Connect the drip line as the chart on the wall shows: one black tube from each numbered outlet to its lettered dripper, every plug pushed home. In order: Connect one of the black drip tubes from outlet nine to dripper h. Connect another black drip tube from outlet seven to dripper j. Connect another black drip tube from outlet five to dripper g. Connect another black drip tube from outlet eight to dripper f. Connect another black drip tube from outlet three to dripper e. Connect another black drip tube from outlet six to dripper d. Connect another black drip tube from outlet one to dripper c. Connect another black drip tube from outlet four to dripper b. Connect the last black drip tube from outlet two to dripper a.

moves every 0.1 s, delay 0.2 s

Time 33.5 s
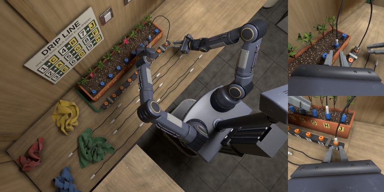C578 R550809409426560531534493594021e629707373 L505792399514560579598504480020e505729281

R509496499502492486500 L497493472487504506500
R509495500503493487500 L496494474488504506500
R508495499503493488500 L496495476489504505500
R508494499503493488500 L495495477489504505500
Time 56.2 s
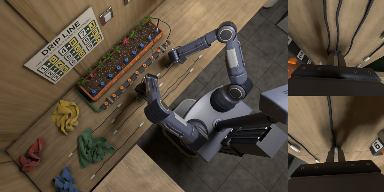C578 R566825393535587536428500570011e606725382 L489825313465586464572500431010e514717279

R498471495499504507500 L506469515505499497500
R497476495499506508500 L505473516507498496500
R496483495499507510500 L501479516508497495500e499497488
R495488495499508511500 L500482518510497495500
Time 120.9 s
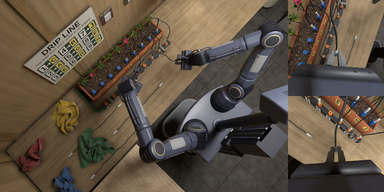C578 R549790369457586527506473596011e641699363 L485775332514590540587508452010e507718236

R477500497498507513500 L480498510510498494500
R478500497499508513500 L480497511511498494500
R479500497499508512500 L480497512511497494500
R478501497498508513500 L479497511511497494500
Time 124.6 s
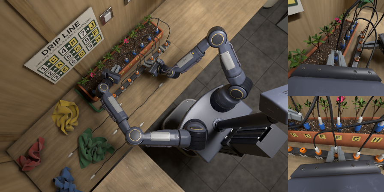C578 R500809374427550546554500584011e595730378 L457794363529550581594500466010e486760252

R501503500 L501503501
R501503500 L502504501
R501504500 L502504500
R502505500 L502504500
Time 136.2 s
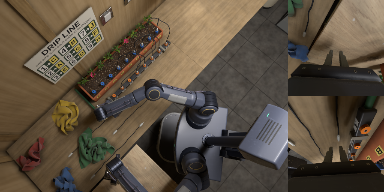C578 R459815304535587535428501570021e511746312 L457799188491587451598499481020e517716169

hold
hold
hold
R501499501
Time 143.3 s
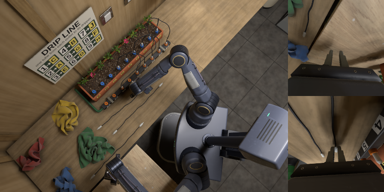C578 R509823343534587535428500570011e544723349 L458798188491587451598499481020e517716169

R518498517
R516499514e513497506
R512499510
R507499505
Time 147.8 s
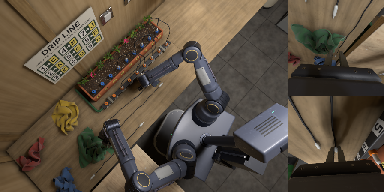C578 R520823353534587535428500570011e561728356 L443799241475586456586499449020e492716203

R485500486500495500500 B502499476
R486500486500495500500 B502499477
R487499487500496500500 B502499477
R487499488500496500500 B502499478
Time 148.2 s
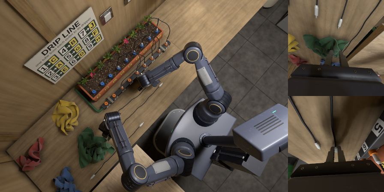C578 R520823353534587536428500569011e562730356 L442799252472587458582499443020e489716211

R488499489500496501500 B501499480
R488499489500496501500 B501500481
R490500489500496500500 B501500482
R490500490500497500500 B502500483
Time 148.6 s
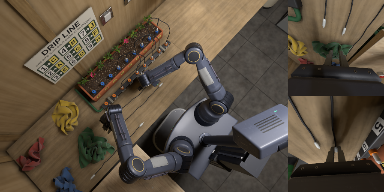C578 R520823354534587535428500570011e564731356 L442799262469586460579499438020e486716218

R490499491500497500500 B501499485
R491499492500497500500 B501499486
R493499492e493506498 B501499487
R494499493500498501500 B501500488
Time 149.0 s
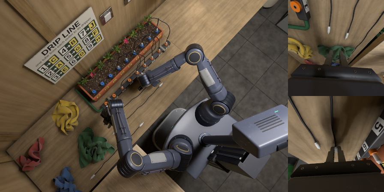C578 R520823354534587535428500570011e564732355 L442799270468587462576499434020e484716224

R495500495500498500500 B501500490
R496500495500498500500 B501500491
R497500496 B500500493
R498499497500499500500 B500500495
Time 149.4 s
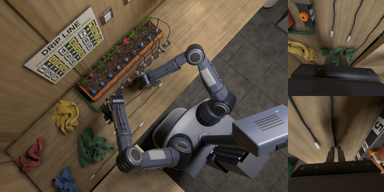C578 R520823354534587535428500570011e566734355 L443798275466587463573499432020e483716228

R499499497 B500500497
hold
hold
R501499500
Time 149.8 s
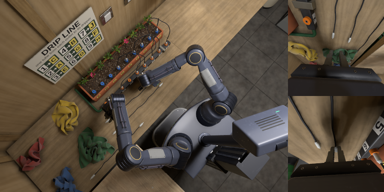C578 R520823353534587535428500570011e566734355 L444798278466587463572499431020e483716230

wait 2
L500505500500501500500
L498512500500502500500
L495521500500504500500
L493527500500505501500
L492530501500505501500
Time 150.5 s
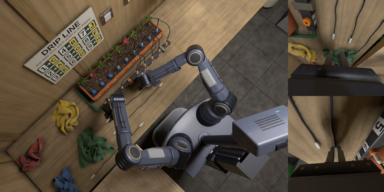C578 R520823353534587535428500570011e566734355 L443801278465587464571499430020e482717230

L493529501500505500500
L494523500500505500500
L496516500
L499508500
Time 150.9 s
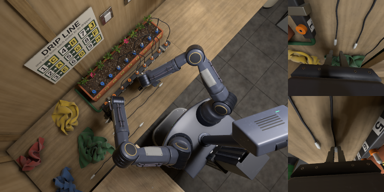C578 R520823353534587535428500570011e566734355 L439813278463586466566499425020e478722233

hold
hold
hold
hold
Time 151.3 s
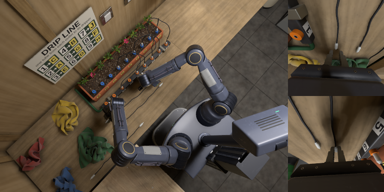C578 R520823353535587535428500570011e566734355 L438818278462586467564499423020e476724233

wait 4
L500498499
hold
hold
hold
L501502500500501500500
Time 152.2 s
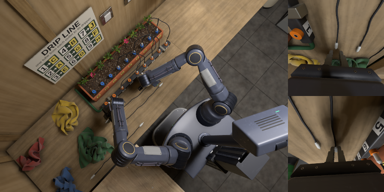C578 R520823353535587535428500570011e566734355 L438817278462586467564499423020e476724233

L501505500
L501509499e495507500
L501511499501500500500
L500512499
L500511499
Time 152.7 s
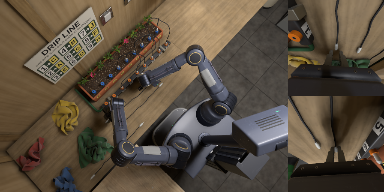C578 R520823353534587535428500570011e566734355 L438820278461586468563499423020e476725233

L501509499
L501506499
L501503500
hold
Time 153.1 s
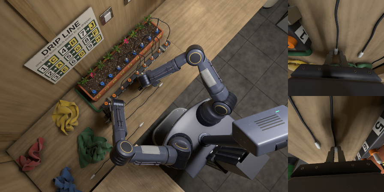C578 R520823353535587535428500570011e566734355 L438825278462587468563500423020e474728234

hold
L501499500500501500479
hold
hold
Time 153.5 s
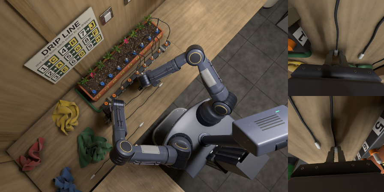C578 R520823353535587535428500570011e566734355 L438826278461587468563500423020e474728234

hold
hold
hold
hold
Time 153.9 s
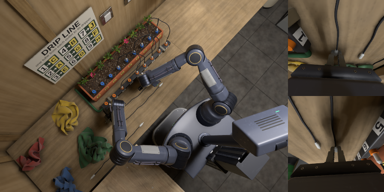C578 R520823353535587535428500570011e566734355 L438826278461587469563500422010e474728234

hold
R501494498500501501500 L504491501501499500500
R502487496500501502500 L507483503502499500500
R502478494499502504500 L510473506503499499500
R501474493499503505500 L511468509503499497500
R500476493499504507500 L508469511505498496500e507490491
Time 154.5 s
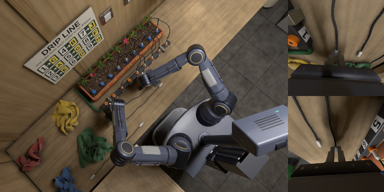C578 R521819352533588535429499571011e567732355 L439821279462587470564501423010e475726233

R498480493498505509500 L504474512508497495500
R496484492498507511500 L501479513509496494500
R495487492498508512500 L498481514510496494500
R496490492498508512500 L497483514511496494500
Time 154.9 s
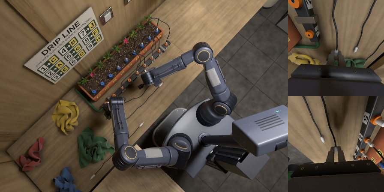C578 R520810350525592531434493575011e573726354 L442810283468592477566504425010e478721230

R497490492497507513500 L497483514511496493500
R497489492497507513500 L499484514511496493500
R496489492497508513500e516492503 L500484514511496494500
R496490492498508513500 L499483513511496494500
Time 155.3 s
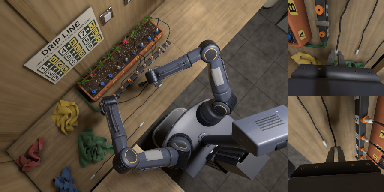C578 R518806346511596526445484582011e579721354 L440803290479597489571508430010e479720226

R496490492498508513500 L498483514510497493500
R496490492498507513500 L498484514510496493500
R496490491497507513500 L498485514511496494500
R496490492497508513500 L499485514511496494500
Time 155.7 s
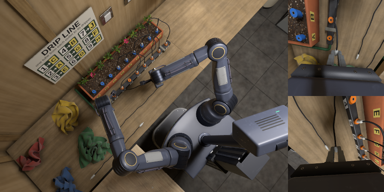C578 R515802343496597523459478588011e586716354 L439796296488599503576511435010e479720224

R496490492498508512500 L499485514511496493500
R496490493498508513500 L499484515511496493500
R496490492497507513500 L499484515511496494500
R497489492497507513500 L499484514510496494500e493510498
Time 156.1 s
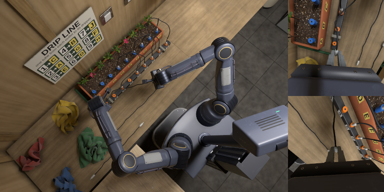C578 R513798340481596521473474593011e592712353 L438790302498598518581513442010e477722222

R496490492498507513500 L498485514510496493500
R492493491498508513500 L498488515511496493500
R489496490498508512500 L500491517511496493500
R487497490498507512500e496499497 L501494518511496493500
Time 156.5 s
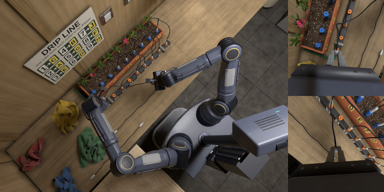C578 R511794337465591521489474596011e598708350 L437784308505594533585513449010e475726221

R486498490498507513500 L501495519512496494500
R486498490498508513500 L502497519511496494500
R486498490498508513500 L502497519512496493500
R485498490498508513500 L502497519512496493500
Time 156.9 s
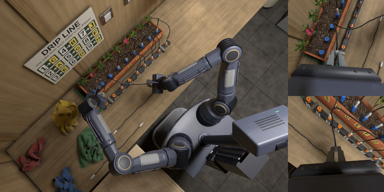C578 R505793333452585523504476597011e597707348 L437782316512587548589512456010e472730221

R485498489497508514500 L502497519511496493500
R485498490497507513500 L502497520511496493500
R486499491498507513500 L502497519511496493500
R486499490498508513500 L502497519511496493500
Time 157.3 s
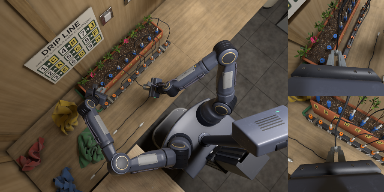C578 R499792328439575526519482596011e593706345 L438781324517577562592509463010e470735221

R485499489498508513500 L502497519511496494500
R485498490498508513500 L502497519512496494500
R484499490498508513500 L503498519511496493500
R478501487498506511500 L505502519509496494500
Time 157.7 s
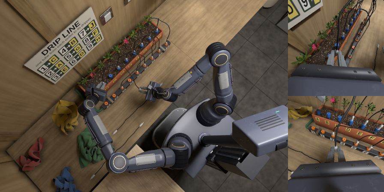C578 R492792324430564531532489594011e585709344 L438780332520564574595505470010e467741221

R472504484498505509500 L507507520507497496500
R468507482499504507500 L510514521504499498500
R466508481499503506500 L512517521503499499500
R468509483499502504500 L512518520502499499500
